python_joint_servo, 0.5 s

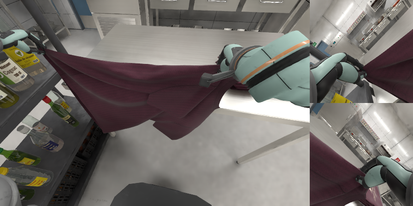R joints 82 48 -44 133 91 -142 133, 495 -94 227, 38 0 -93, 93 -1 38, 0, tips 13 37 102, 17 48 105, 5 48 105. L joints 72 124 -70 108 113 -22 12, 501 513 227, 37 -1 -93, -93 0 -37, 0, tips 14 -41 102, 18 -51 106, 2 -42 103. Torso joints 181. Base. Head 12 42. Camera 177 19 469, 57 15 -80, 20 -98 -4
right.servo_j([1.425, 0.845, -0.762, 2.328, 1.588, -2.483, 2.323])
right.gripper.move(0.000)
right.move_thumb(0.013, 0.037, 0.102)
right.move_index(0.017, 0.048, 0.105)
right.move_middle(0.005, 0.048, 0.105)
left.servo_j([1.249, 2.167, -1.216, 1.888, 1.977, -0.393, 0.202])
left.gripper.move(0.000)
left.move_thumb(0.014, -0.041, 0.102)
left.move_index(0.018, -0.051, 0.106)
left.move_middle(0.002, -0.042, 0.103)
torso.move(0.181)
base.move(0.000, 0.000, 0.000)
head.move(0.209, 0.735)

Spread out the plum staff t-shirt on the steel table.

right.servo_j([1.426, 0.849, -0.762, 2.333, 1.594, -2.485, 2.328])
right.move_thumb(0.017, 0.063, 0.086)
right.move_index(0.017, 0.027, 0.094)
right.move_middle(0.004, 0.037, 0.099)
left.servo_j([1.250, 2.171, -1.216, 1.893, 1.977, -0.393, 0.203])
left.move_thumb(0.018, -0.066, 0.086)
left.move_index(0.016, -0.026, 0.094)
left.move_middle(0.004, -0.037, 0.100)
base.move(0.145, -0.002, -0.002)
